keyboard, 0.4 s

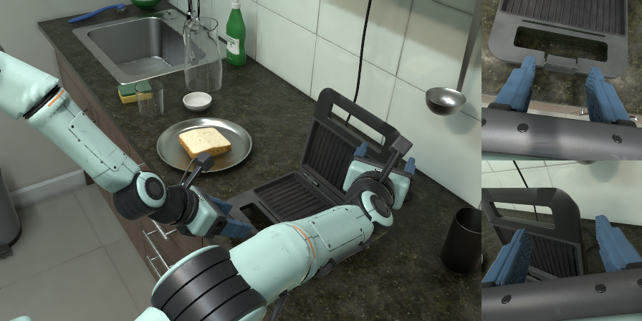R 263 527 707, 39 19 90, 91 9 -41, 74. L -10 653 681, 65 63 42, 54 0 -84, 58. Camera 1630, 0 60 80, 100 -1 0

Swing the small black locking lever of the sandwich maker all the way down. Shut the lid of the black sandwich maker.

R> d17 f9 w41 x3 L> d18 f27 w11 i1 l1 x3
